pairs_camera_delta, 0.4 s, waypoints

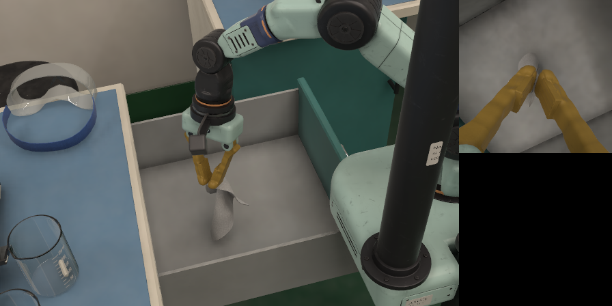R -31 40 962, -5 83 55, -88 -30 37, 2. Camera 889, -7 -70 -71

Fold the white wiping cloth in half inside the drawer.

position x=+5 y=-2 z=+9 rotation rx=-0.7 ry=-0.2 rz=+0.1 grip=-2
